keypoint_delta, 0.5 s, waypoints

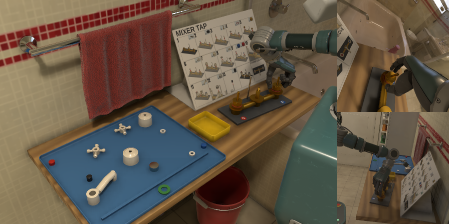R 418 629 1087, 0 100 0, 97 0 25, 44, tips 15 17 124, 24 76 125, 7 76 125, -10 40 66, -21 39 60. Base. Camera 698, 0 57 82, 100 -1 0

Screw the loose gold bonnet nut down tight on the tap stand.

R500500500522500459476501540t499500500i500501500m500500500r500500499l500500500 B500500500
